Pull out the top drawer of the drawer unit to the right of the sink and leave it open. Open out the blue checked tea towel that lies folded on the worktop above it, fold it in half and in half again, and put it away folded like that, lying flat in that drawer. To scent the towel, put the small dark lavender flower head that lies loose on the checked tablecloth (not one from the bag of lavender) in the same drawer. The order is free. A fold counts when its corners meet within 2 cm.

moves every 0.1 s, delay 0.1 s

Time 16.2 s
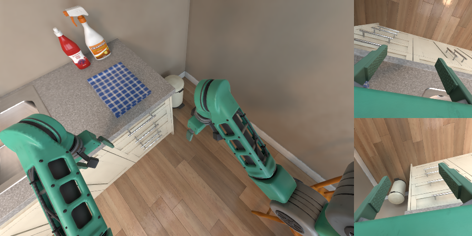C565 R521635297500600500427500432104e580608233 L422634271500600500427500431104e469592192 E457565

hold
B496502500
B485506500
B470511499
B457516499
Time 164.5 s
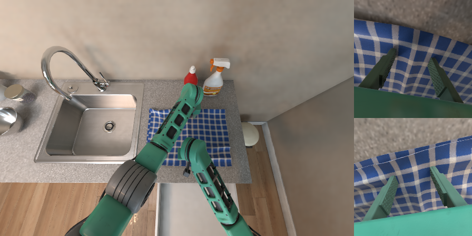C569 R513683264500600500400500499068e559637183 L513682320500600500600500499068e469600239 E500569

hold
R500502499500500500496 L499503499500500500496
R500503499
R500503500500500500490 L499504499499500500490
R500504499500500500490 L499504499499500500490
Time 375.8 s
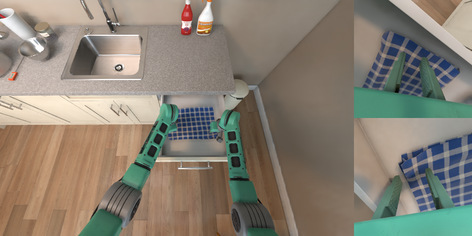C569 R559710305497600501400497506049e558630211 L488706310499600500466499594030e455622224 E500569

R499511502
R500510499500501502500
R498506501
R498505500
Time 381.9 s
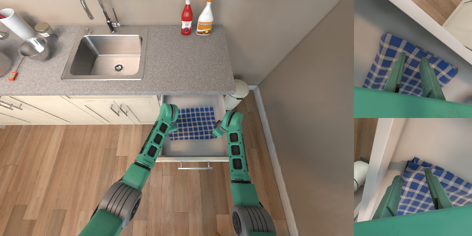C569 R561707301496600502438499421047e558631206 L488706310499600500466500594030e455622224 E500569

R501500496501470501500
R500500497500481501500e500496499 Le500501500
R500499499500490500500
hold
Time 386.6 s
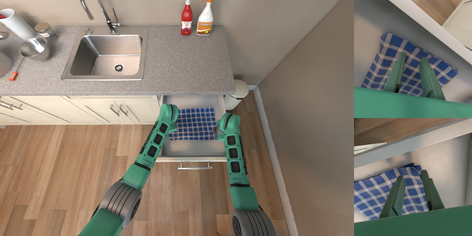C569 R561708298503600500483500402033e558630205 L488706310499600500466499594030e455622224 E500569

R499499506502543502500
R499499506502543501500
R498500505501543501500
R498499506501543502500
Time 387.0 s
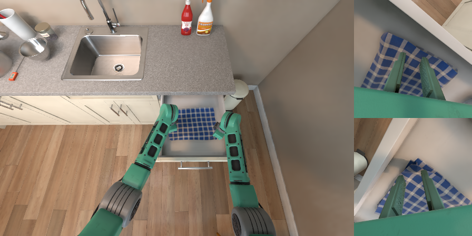C569 R561707301501600501429501429033e558631207 L488706310499600500466499594030e455622224 E500569

R499499506502543502500
R500499506502543501500
R499500505501540501500
R499500503501526501500
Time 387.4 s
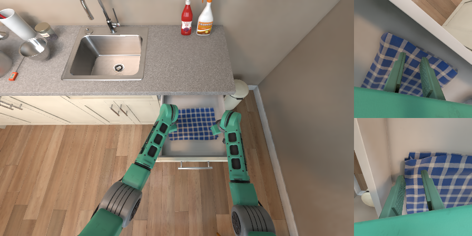C569 R561707303500600503402500481033e558631208 L488706310499600500466499594030e455622224 E500569

hold
R500500500500502500500
hold
hold
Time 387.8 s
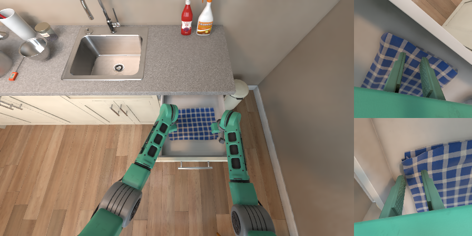C569 R561707303500600503400500491033e558631208 L488706310499600500466499594030e455622224 E500569

R487500499498500501500
R474500498497500501500
R467502499
R469506498
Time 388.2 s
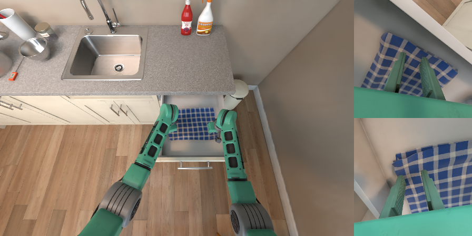C569 R552707303499600500400499491033e556631209 L488706310499600500466499594030e455622224 E500569

R481512498499500501500
R492517499500500502500
R500516500500500502500
R501512500500500502500
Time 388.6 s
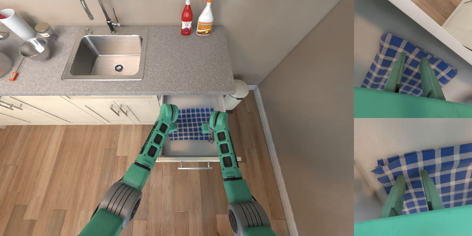C569 R547713302497600500400497491033e555631210 L488706310499600500466499594030e455622224 E500569

R500507501
R500505501
hold
hold
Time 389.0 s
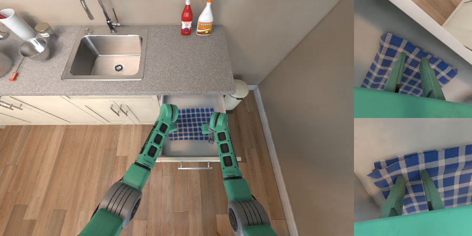C569 R547715303496600499400496491033e556631211 L488706310499600500466499594030e455622224 E500569

hold
R500501500500500502500
R499502500500500503500
hold
hold
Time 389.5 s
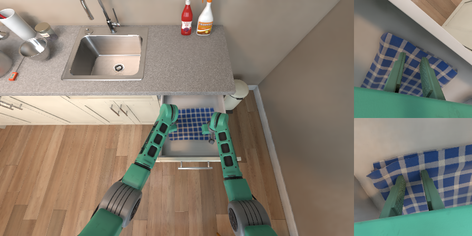C569 R547716303494600500401494491033e556631211 L488706310499600500466499594030e455622224 E500569

R500501499
hold
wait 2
R500496499
R500490499500500501500
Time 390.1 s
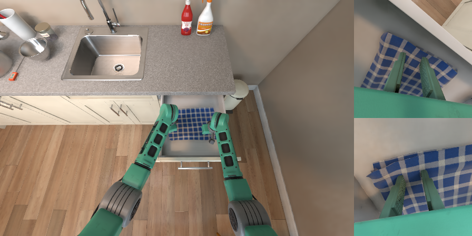C569 R547715302494600499401494491033e556631211 L488706310499600500466499594030e455622224 E500569

R500486498
R500486496
R500491492
R500497490
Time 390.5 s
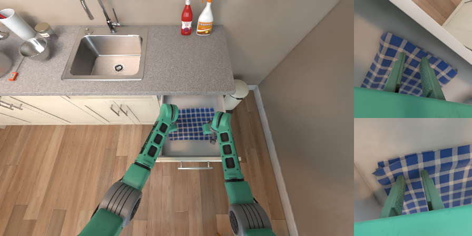C569 R547710301493600500401493491033e556631208 L488706310499600500466499594030e455622224 E500569

R500504493
R500509497
R500511499
R500509500
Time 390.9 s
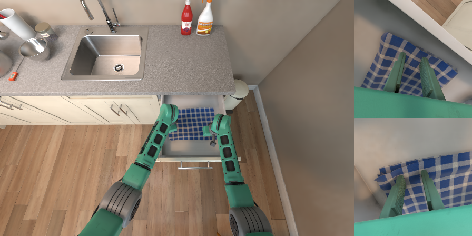C569 R547713299493600500401493491033e556632206 L488706310499600500466499594030e455622224 E500569

R500506500
R500504501
hold
hold
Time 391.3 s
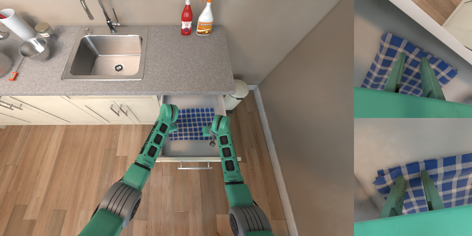C569 R547715299493600500401493491033e556632207 L488706310499600500466499594030e455622224 E500569

hold
R500497499
R500494500
R500489500500500499500
R502486501500500497500
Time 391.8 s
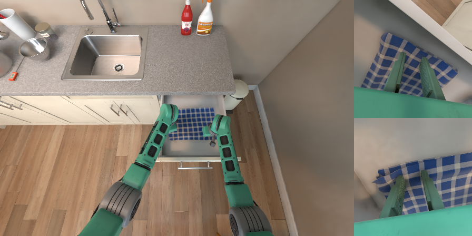C569 R547713299493600500401493491033e556632206 L488706310499600500466499594030e455622224 E500569

R509484504500500497500
R518485508500500497500
R527490510500500497500
R530496510500500497500
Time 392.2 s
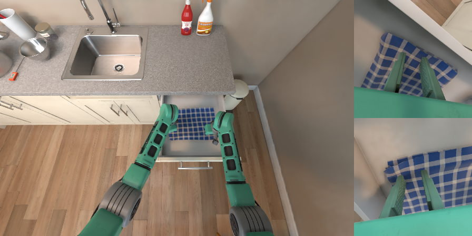C569 R554707301498600500400498491033e557631208 L488706310499600500466499594030e455622224 E500569

R520500506
R509500503
R501501499500500499500
hold
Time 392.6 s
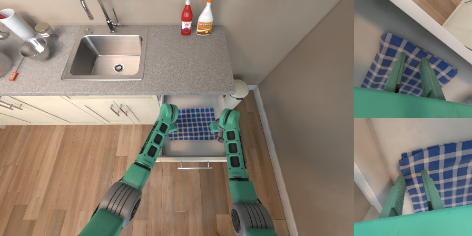C569 R559707303499600500400499491033e558631209 L488706310499600500466499594030e455622224 E500569

hold
R500478501 L500475500
R500456500 L499449500
R500444500 L495434501
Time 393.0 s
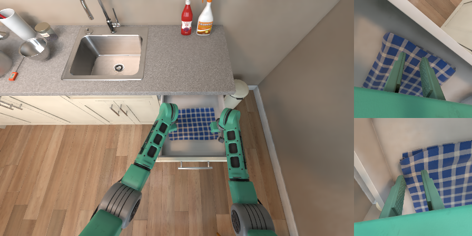C569 R559699303500600500400500491033e558630208 L488696310499600501466499594030e454622222 E500569

R500446498 L489438498499498500500
R500445496501500500500 L483443496501489498500
R501445495503501500500 L479449497503478497500
R502445493505502500500 L472451495505472497500
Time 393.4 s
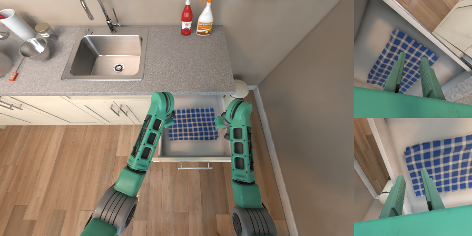C569 R559676302500600503400500491033e558628206 L482673309502600503453498588030e451621218 E500569

R503446492506503500500 L468450495505471497500
R504445492506502500500 L464448495505471496500
R503446491505502500500 L463448495505471496500
R503446491506502500500 L463449495505471496500
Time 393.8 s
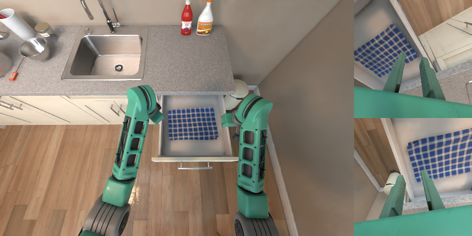C569 R560655299500599512400501494033e558626203 L468653307504599512422496562030e446622212 E500569

R503446491506503500500 L463449494505471497500
R504446491506502501500 L462448494505471497500
R504446491506502501500 L462448495505471496500
R504446491506502500500 L462448495505471496500
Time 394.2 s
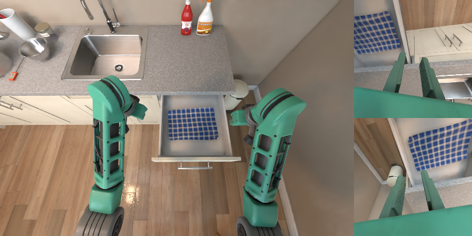C569 R562632295500598521400500498033e558621202 L453632305503598522403497526030e442619211 E500569

R503450492505502500500 L465452494504474497500
R502467495503502500500 L476467496503483498500
R501488498 L490488499501493499500
hold
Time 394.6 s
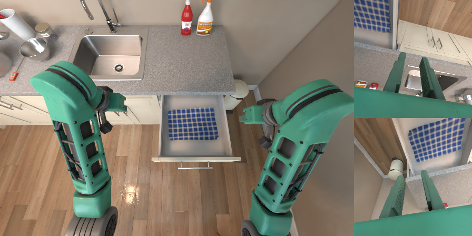C569 R563619293500597526400500500033e558615201 L443619303500597526400500501030e440614211 E500569

L500500500
hold
R500502500 L500502500
R500507500e500508500 L500507500e500507500
R500515500e500516500 L500515500e500515500
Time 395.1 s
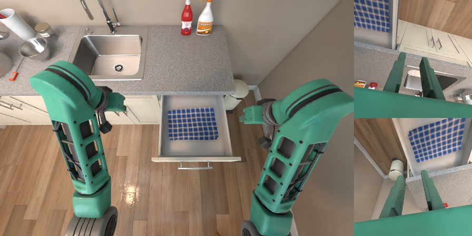C569 R563619293500597526400500500033e558616201 L443619303500597526400500501030e440615211 E500569

R500523500e500523499 L500523500e500522500
R500528500e500527498 L500528500e500526499
R500528500e500527499 L500528500e500527499
R500525500e500526499 L500525500e500525500
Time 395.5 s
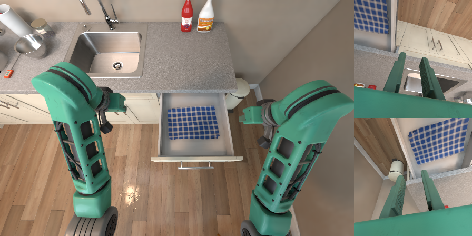C569 R563620293500597526400500500033e558617201 L443620303500597526400500501030e440616211 E500569

R500522500e500523500 L500522500e500523501
R500523500e500524500 L500523500e500523500
R500524500e500524500 L500524500e500524500
R500523500e500523500 L500523500e500523501
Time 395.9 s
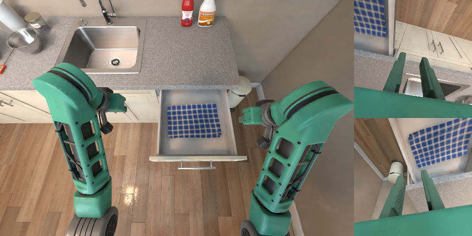C569 R563620293500597526400500500033e558617201 L443620303500597526400500501030e440616211 E500569

R500517500e500519500 L500517500e500519501
R500510500e500512501 L500510500e501512502
Re500505501 Le500505502
hold
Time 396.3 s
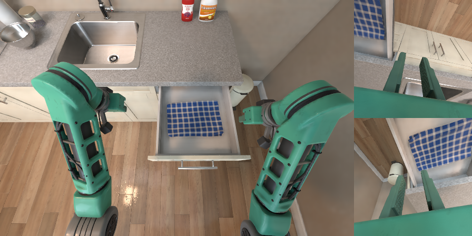C569 R563619293500597526400500500033e558616202 L443619303500597526400500501030e440615211 E500569

hold
hold
E508498
E528494
E556489
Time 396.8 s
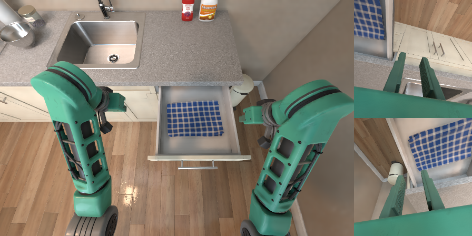C569 R564619292501597526400500502033e558616201 L444619304501597526400500503030e440615212 E501569

E588483
E617477
E640472
E655469
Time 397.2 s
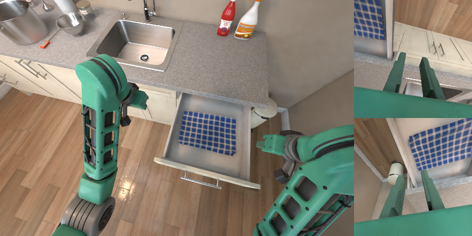C564 R580620262510597524408500538033e541617180 L473620318510597524408500539030e436616234 E522564

E661468
E658468
E646471
E625475
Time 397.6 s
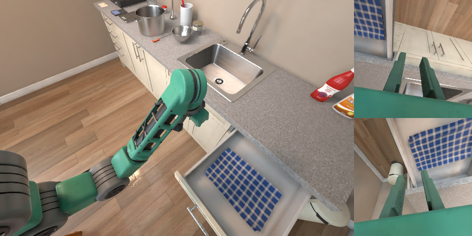C557 R580623203523597512452500588033e498619163 L531623313523597512453500588030e449618271 E561557

E597481
E563487
hold
hold
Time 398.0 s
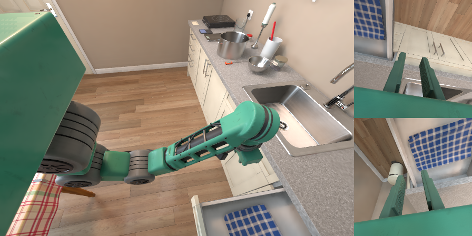C552 R562624173526597502490500600033e471621168 L561624292526597502491500600030e469620286 E584552

hold
hold
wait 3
B501501502
B501504506
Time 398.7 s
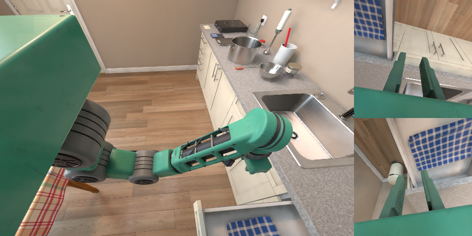C552 R560624171526597502493500600033e469621169 L562624291526597502494500600030e470620287 E586552

B502509511
B503514517
B504519523
B505523529
